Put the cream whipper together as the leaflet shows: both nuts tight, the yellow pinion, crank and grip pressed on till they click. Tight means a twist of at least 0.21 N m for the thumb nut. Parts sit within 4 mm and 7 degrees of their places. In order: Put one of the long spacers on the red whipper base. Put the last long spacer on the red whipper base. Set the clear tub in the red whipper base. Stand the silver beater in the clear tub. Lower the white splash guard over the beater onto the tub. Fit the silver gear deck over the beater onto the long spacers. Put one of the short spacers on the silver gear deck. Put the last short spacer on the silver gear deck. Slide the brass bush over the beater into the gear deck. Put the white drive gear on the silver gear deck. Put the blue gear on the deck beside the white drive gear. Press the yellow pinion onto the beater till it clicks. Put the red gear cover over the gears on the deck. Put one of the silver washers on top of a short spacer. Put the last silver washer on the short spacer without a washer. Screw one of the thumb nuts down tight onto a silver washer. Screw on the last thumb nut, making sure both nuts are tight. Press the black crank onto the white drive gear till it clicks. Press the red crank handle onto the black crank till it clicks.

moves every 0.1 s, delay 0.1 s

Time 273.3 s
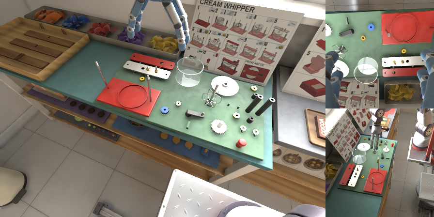C556 R495560349500600500407500537126t518426647i518574647m482574647r482426647e534474266 E522556

hold
R501500500
R502500500 B500500501
R504500501500501500500 B500500503
R506500501 B500500505
R508500501500501500500 B500500506
R510500501500502500500 B500500508
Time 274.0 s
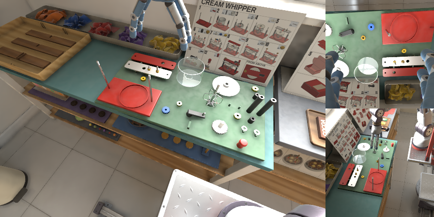C557 R499557346500600500408500539126t518426647i518574647m482574647r482426647e536470262 E522556

R512500502500502500500 B500500509
R513500501500502500500 B500500510
R515500501500502500500 B500500511
R517500502500503500500 B500500513
R519500502500503500500 B500500515
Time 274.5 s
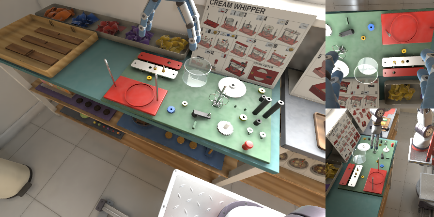C557 R506553347500600500409500542126t518426647i518574647m482574647r482426647e539466262 E522556

R520500501500503500500 B500500516
R521500501500503499500 B500500516
R523500501500504499500 B500500517
R525500501500504500500 B500500519
R526500500500504500500 B500500520
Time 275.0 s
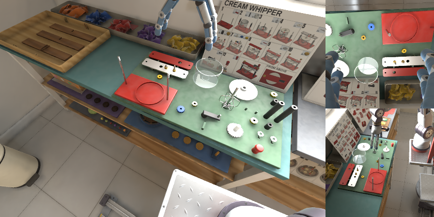C556 R515551351500600500411500546126t518426647i518574647m482574647r482426647e541463264 E522556

R526500500500504500500 B500500521
R527500499500504500500 B500500521
R529500499500504500500 B500500522
R530500499500504499500 B500500522
R530500498500505499500 B500500523
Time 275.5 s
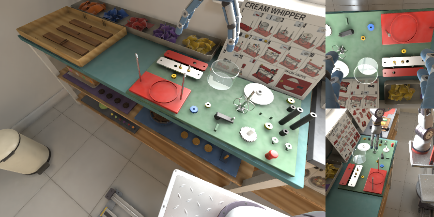C556 R529556348499600500415499552126t518426647i518574647m482574647r482426647e545467259 E522556

R530500497500505500500 B500500524
R531500497500505500500 B500500524
R532500496500505500500 B500500524
R532499495500505499500 B500500525
R531500495500505499500 B500500525
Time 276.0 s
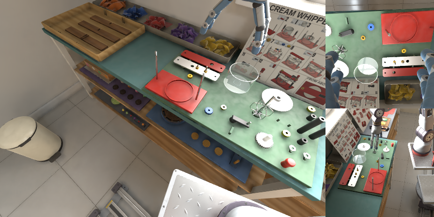C557 R547556346499600500420499560126t518426647i518574647m482574647r482426647e549466256 E522556

R531500495500505500500 B500500525
R531500494500505500500 B500500524
R531500493500505499500 B500500524
R531500493500504499500 B500500524
R529500492500504500500 B500500524
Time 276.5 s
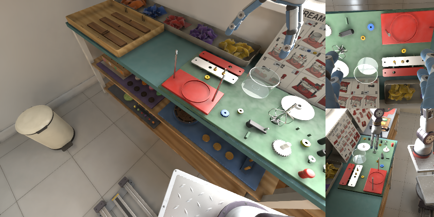C556 R564557346500600500427500568126t518426647i518574647m482574647r482426647e553467256 E522556

R529500492500505500500 B500500523
R528500492499505500500 B500500523
R527500491499504500500 B500500522
R526500491500504499500 B500500521
R525500491500504499500 B500500521
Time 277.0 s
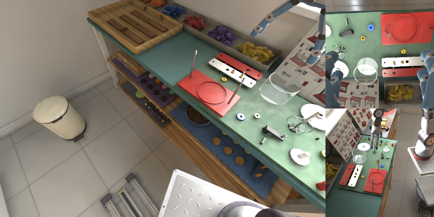C556 R579552337499600500433500574126t518426647i518574647m482574647r482426647e556462250 E522556

R524500492500504500500 B500500520
R523500492500504500500 B500500519
R521500491500504500500 B500500518
R520500491500503499500 B500500517
R519500492500503499500 B500500515
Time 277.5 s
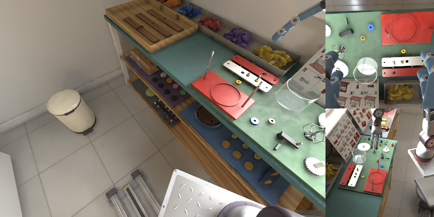C556 R592556334499600500439500579126t518426647i518574647m482574647r482426647e557466250 E522556

R517500493500503500500 B500500514
R515500493500503500500 B500500513
R513500494 B500500512
R512500494500502500500 B500500510
R510500495500502500500 B500500509
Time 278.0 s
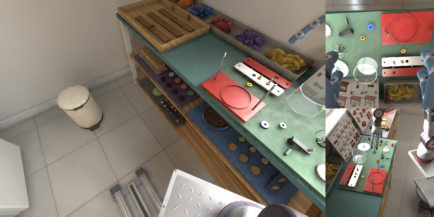C556 R605554333500600500443500582126t518426647i518574647m482574647r482426647e563464253 E522556

R509500496 B500500508
R507500497499501500500 B500500506
R505500497 B500500504
R503500498500501500500 B500500503
R502500499
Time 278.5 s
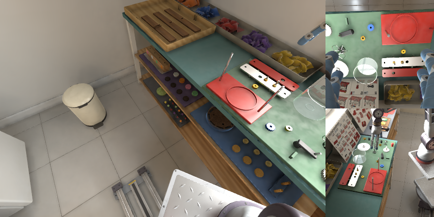C556 R605557332500600499444500583126t518426647i518574647m482574647r482426647e561466253 E522556

hold
hold
hold
E491500
E467500
E436500
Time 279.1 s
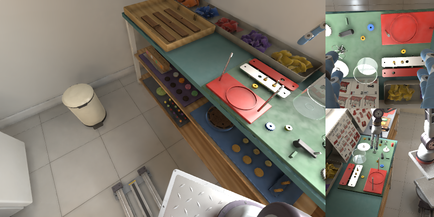C556 R605557332500600500444500583126t518426647i518574647m482574647r482426647e561466253 E521556

E413500
E408500
E427500
hold
hold
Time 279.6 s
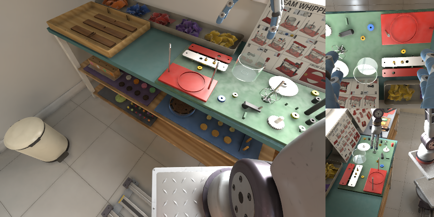C556 R562555364500600500417500555126t518426647i518574647m482574647r482426647e551464275 E497556

hold
hold
hold
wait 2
R504494499500499500500t500503500i500497500m500497500r500503500
R510490498500498500500t500506500i500494500m500494500r500506500
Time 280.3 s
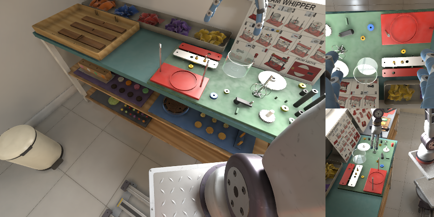C556 R554555368500600500413500549126t518426647i518574647m482574647r482426647e549464278 E495556

R525493495500495500500t500509500i500491500m500491500r500509500
R540500492500491500500t500510500i500490500m500490500r500510500
R548507489500489500500t500509500i500490500m500490500r500510500
R550512488500489500500t500507500i500489500m500489500r500511500
R551515488500489499500t500505500i500489500m500489500r500511500
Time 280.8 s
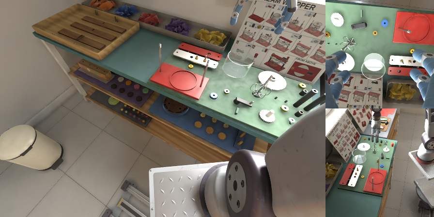C556 R572554364499600500407499536103t518440647i518559647m482559647r482441647e551464276 E495556

R551516489500489499500t500505500i500489500m500489500r500511500
R550516489500488499500t500506500i500489500m500489500r500511500
R550516489500488499500t500507500i500489500m500489500r500511500
R550515489500489499500t500508500i500489500m500489500r500511500
R551515489500489499500t500509500i500489500m500489500r500511500
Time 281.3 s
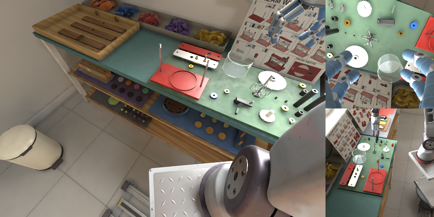C556 R600563358499600500401499515077t518450647i518542647m482542647r482458647e559465280 E495556

R551515489500489499500t500509500i500489500m500489500r500511500
R551515490500489499500t500509500i500488500m500488500r500512500
R551515490500489499500t500509500i500494500m500494500r500506500
R551516490500489499500t500509500i500494500m500494500r500506500
R549518489500489499500t500510500
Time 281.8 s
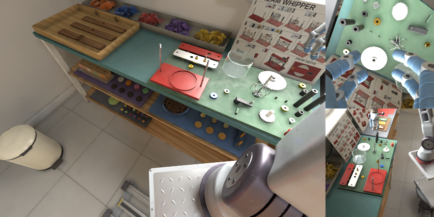C556 R628571352499600500400499494048t518464647i518528647m482528647r482472647e571469286 E495556

R545521490500490499500t500506500
R533524493500493499500t500506500
R520525496500495499500t500504499i500495499m500495499r500505499
R509520498i500500499m500500499r500500499
R502514499t500501500i500501500m500501500
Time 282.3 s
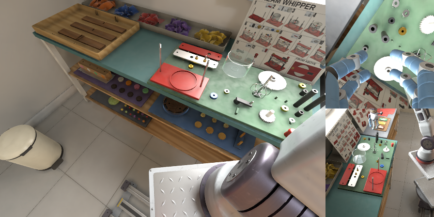C556 R646583349500600500402500480033t518474647i518523647m482523647r482477647e585476291 E495556

R499507500i500502500m500502500r500498500
hold
R500500500
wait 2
R499498499
R498498499
